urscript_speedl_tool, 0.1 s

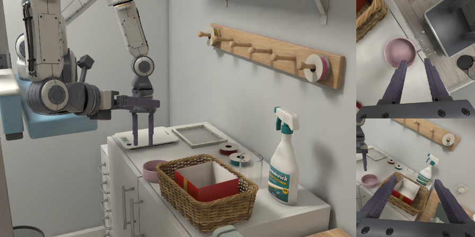R -87 314 1012, 69 29 66, 72 -26 -64, 80. L -114 545 1354, -1 99 -14, -100 0 8, 36. Camera 663, 0 33 95, 100 0 0

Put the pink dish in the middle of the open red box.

speedl(in_tool([0.000, 0.000, 0.000, 0.00, 0.00, 0.00]), a=5) # right
rq_move(0) # right
speedl(in_tool([-0.004, 0.001, 0.107, 0.00, 0.00, 0.00]), a=5) # left
rq_move(139) # left
